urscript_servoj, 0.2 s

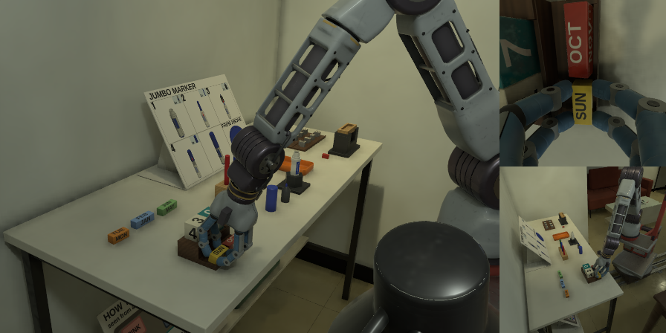R joints -10 31 118 148 -19 66, 850 51 30, 27 -13 -95, -85 43 -30, 16, tips 18 -16 146, 18 16 146, -18 16 146, -18 -16 146. Torso joints 330. Base. Camera 780 825 536, 2 -93 -37, -100 -4 5
servoj([-0.1752, 0.5472, 2.0540, 2.5859, -0.3400, 1.1507])
rq_move(223)
set_thumb([0.018, -0.016, 0.146])
set_index([0.018, 0.016, 0.146])
set_middle([-0.018, 0.016, 0.146])
set_ring([-0.018, -0.016, 0.146])
set_torso([0.330])
set_base([0.000, 0.000, 0.0000])

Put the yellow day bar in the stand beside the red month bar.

servoj([-0.1754, 0.5478, 2.0534, 2.5854, -0.3404, 1.1517])
rq_move(253)
set_thumb([0.018, -0.013, 0.145])
set_index([0.018, 0.011, 0.145])
set_middle([-0.018, 0.012, 0.145])
set_ring([-0.018, -0.011, 0.145])
set_base([0.000, 0.000, -0.0001])
